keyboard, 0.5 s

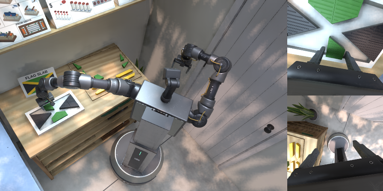R 517 1300 1094, 0 100 0, 93 0 -36, 110. L -450 1529 791, 0 100 0, -77 0 -64, 64. Base. Camera 1574, 15 84 53, 98 -17 0

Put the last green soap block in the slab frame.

L> r28 w1
